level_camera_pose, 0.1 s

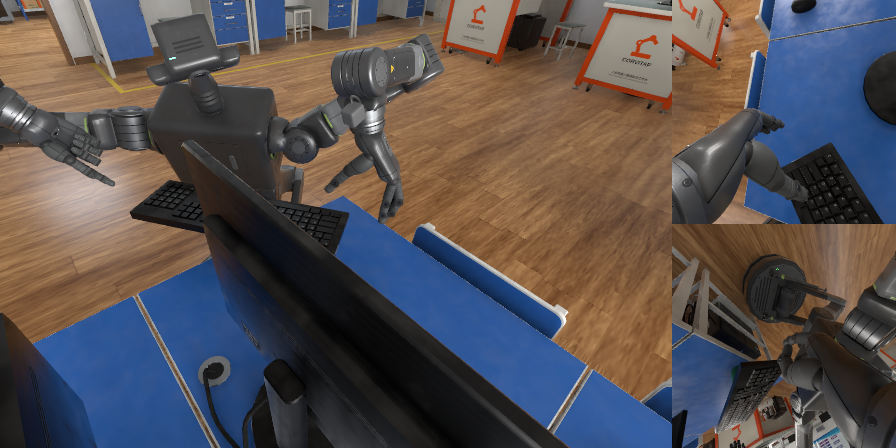R -464 392 618, 89 39 -23, -16 75 64, 0, tips 33 78 94, 28 110 121, 5 40 64, -10 38 59, -22 37 54. L 56 387 523, -40 92 -1, -89 -39 21, 96, tips 15 12 123, 21 -102 125, 4 -106 125, -12 -107 121, -28 -105 102. Camera 603, 2 64 77, 100 -4 0
R384598405589539477484575564000t500500500i500500500m500500500r500500500l500500500 L514597381460592499411461521096t500500500i500500500m500500500r500500500l500500500

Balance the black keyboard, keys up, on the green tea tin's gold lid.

R383597404589539477484575564000i500499500l500500501 L515595381460592500410461521096i500497499r500501501
